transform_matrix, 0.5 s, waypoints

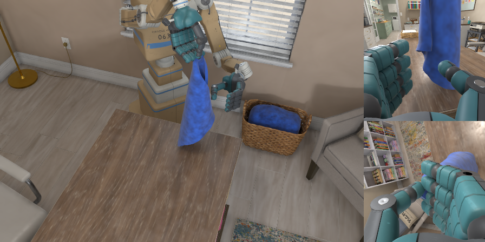R 756 -197 1329, 58 3 -82, -75 -38 -54, 0, tips 0 -12 179, 43 5 183, 14 5 183, -14 5 183, -43 5 183. L 727 -20 982, 54 -84 3, -84 -54 0, 51, tips 0 40 180, 43 -37 184, 14 -37 184, -14 -37 184, -43 -37 184. Camera 1728 -751 2145, -61 31 -73, 45 89 0
right matrix: 0.332 -0.747 0.576 0.756 -0.923 -0.384 0.033 -0.197 0.197 -0.542 -0.817 1.329; gripper: 0.000; thumb: 0.000 -0.012 0.179; index: 0.043 0.005 0.183; middle: 0.014 0.005 0.183; ring: -0.014 0.005 0.183; little: -0.043 0.005 0.183
left matrix: -0.020 -0.844 0.536 0.727 0.024 -0.536 -0.844 -0.020 1.000 -0.004 0.031 0.982; gripper: 0.051; thumb: 0.000 0.040 0.180; index: 0.043 -0.037 0.184; middle: 0.014 -0.037 0.184; ring: -0.014 -0.037 0.184; little: -0.043 -0.037 0.184

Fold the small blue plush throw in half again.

right matrix: 0.332 -0.746 0.577 0.756 -0.922 -0.385 0.034 -0.197 0.196 -0.544 -0.816 1.329; thumb: 0.000 0.010 0.168; index: 0.043 -0.005 0.179; middle: 0.014 -0.005 0.179; ring: -0.014 -0.005 0.179; little: -0.043 -0.005 0.179
left gripper: 0.052; thumb: 0.000 0.040 0.181; middle: 0.014 -0.036 0.183
